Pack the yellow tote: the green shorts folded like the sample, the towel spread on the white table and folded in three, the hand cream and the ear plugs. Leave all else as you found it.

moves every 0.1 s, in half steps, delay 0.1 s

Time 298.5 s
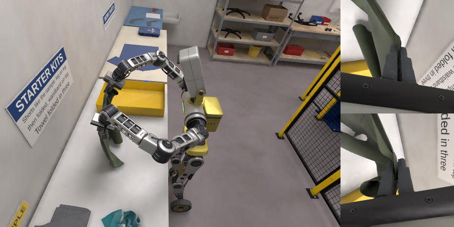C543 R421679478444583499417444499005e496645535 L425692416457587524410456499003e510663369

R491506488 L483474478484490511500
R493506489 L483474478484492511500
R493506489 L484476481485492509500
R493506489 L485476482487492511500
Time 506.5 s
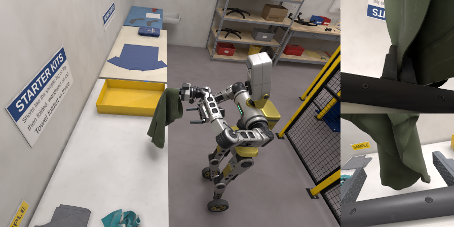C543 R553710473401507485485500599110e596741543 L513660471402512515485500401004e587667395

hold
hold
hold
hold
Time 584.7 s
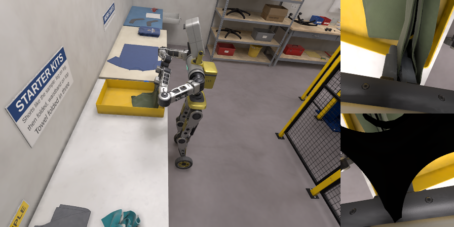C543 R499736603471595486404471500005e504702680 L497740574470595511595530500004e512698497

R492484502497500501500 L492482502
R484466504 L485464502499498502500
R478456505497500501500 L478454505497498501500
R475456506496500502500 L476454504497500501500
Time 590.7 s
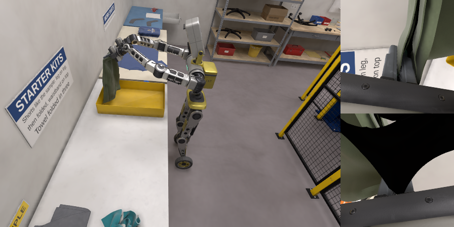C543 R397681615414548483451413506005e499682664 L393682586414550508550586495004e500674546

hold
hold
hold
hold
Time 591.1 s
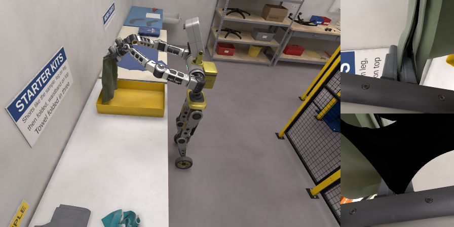C543 R397681615414548483451413506005e499682664 L393682586414550508550586495004e500674546

hold
hold
hold
hold
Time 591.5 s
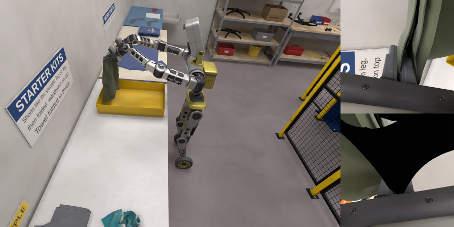C543 R397681615414548483451413506005e499682664 L393682586414550508550586495004e500674546

hold
hold
hold
hold
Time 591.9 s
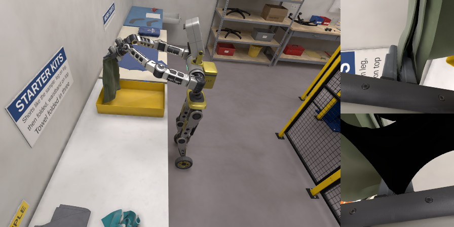C543 R397681615414548483451413506005e499682664 L393682586414550508550586495004e500674546

hold
hold
hold
hold
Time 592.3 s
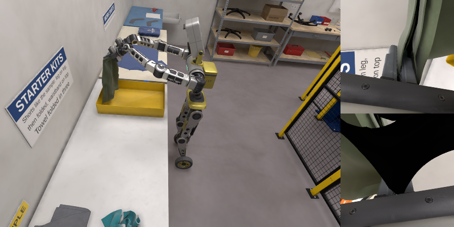C543 R397681615414548483451413506005e499682664 L393682586414550508550586495004e500674546

hold
hold
hold
hold
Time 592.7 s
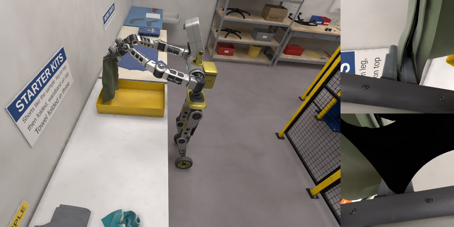C543 R397681615414548483451413506005e499682664 L393682586414550508550586495004e500674546

hold
hold
hold
hold
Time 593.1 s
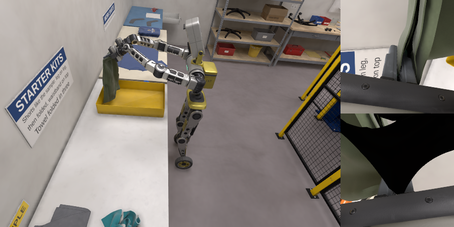C543 R397681615414548483451413506005e499682664 L393682586414550508550586495004e500674546

R513510498 L513508498
R527520498 L525520497
R534526498500500500500 L534530495
R535528496501500498500 L535530496
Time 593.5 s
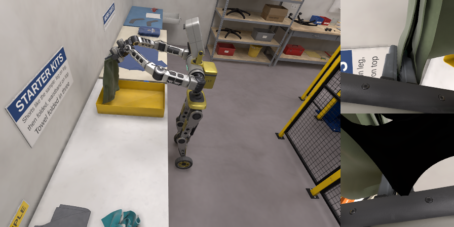C543 R402684614414548483451413506005e499685669 L398685585414550508550587495004e500676537

R540530496 L540530496501502498500
R543530496501500498500e509512531 L544532494
R545530495499500497500 L546532493500500496500
R550530495500500496500 L548532494e506506459
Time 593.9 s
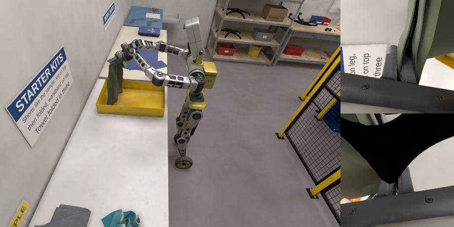C543 R411691614415549484449414506005e501688675 L407692584415551509551586495004e500680526

R553530495500500496500 L553530495500500496500
R555528494500500496500 L555530494501500494500
R559528492501500494500 L559530492500500493500
R562528494502500492500 L562530494501500491500
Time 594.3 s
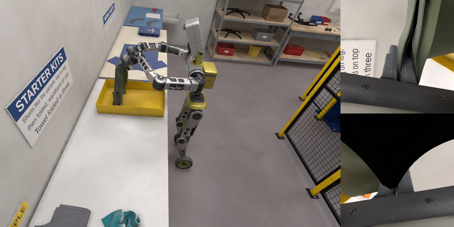C543 R423698612417553484446416505005e503692680 L419699583417554509554584495004e502682518

R565526493502500489500 L565528493502500489500
R568524492501500487500 L570528493500500488500
R571524492501498487500 L573528491501500487500
R572526493502498485500e508496514 L575530492502500485500
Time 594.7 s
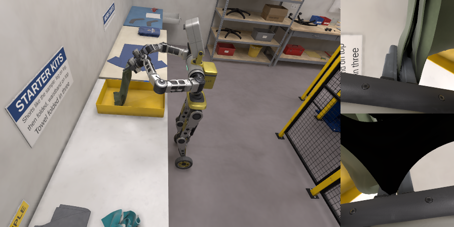C543 R437703611421560484439421504005e505693684 L433705582421561510561579496004e504684511

R572528493502500485500 L573532491500498484500
R572528493502500485500 L573534491500498484500
R572530493503498483500 L574534494500498484500
R571528492503498483500 L574534494502500482500
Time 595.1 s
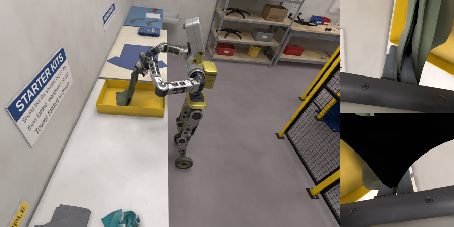C543 R453709610429568484431428502005e506694686 L449712580428569510569572498004e506686506

R571530492502500482500 L574534494502500482500
R570532493502500482500 L572534493503498483500e509508482
R567532494500498484500 L569536495502498485500e507508485
R564532495500498484500 L567536494500500484500e507512488
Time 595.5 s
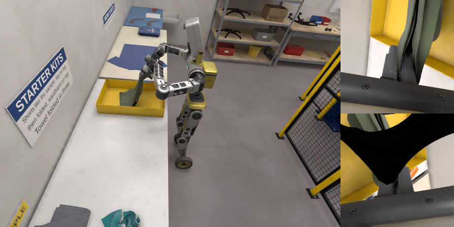C543 R468716609437577485422437501005e506696686 L465719579437577511577564500004e508688502

R561534495500500484500 L564538495500500484500e505512491
R560536494502500485500 L560538494500500484500
R557534495501500487500 L556538497499500486500
R553534495501500487500 L556538497499500486500
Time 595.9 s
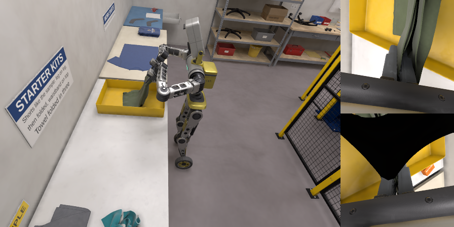C543 R481723608446583485416445500005e506699685 L478727578446583511584555500004e509691501

R549536497501500487500 L553536497499500486500
R546536498501498487500 L549536497500500488500
R543534498500498488500e502510504 L544536497500500488500
R542530497500500488500e500498504 L542532497500500488500
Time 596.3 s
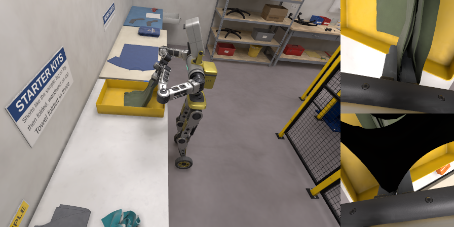C543 R491731607454587485412453499005e506702684 L489735578453588511588547500004e509695500

R537528497500500488500e499490502 L539530498499500490500
R533526497499500490500e500496500 L534528498501500491500
R519516500 L522518499
L507506500499500497500
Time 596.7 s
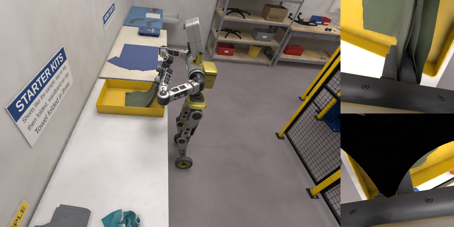C543 R497736607459590485409458500005e506702684 L495741578459590512591542500004e510698500

hold
hold
hold
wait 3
R497516501500500504500 L495514501500500504500
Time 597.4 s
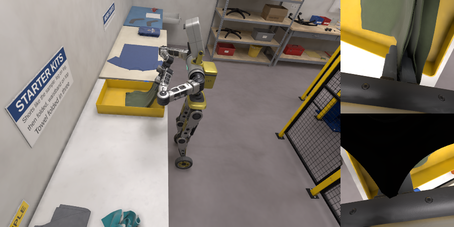C543 R497736607459590485409459500005e506702684 L495741578459591511591541500004e510698500

R493532500501500510500 L490530501501500510500
R491542499502500513500 L487542502501500514500
R489546498502500515500 L486544501500500516500
R488552500501500517500 L486548501500500519500
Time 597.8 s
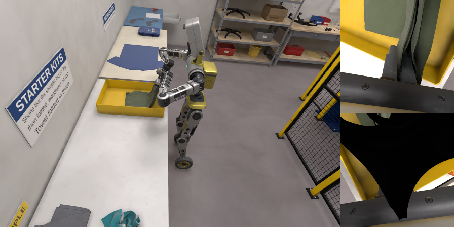C543 R495745607451586486413451499005e507707684 L493749578451586511587550500004e511703500

R488554500500500519500 L486550501500500519500
R488552500500500519500 L486550501500500519500
R488548500500500519500 L487548502501500517500
R488542500500500516500 L490542501501500517500e505524503
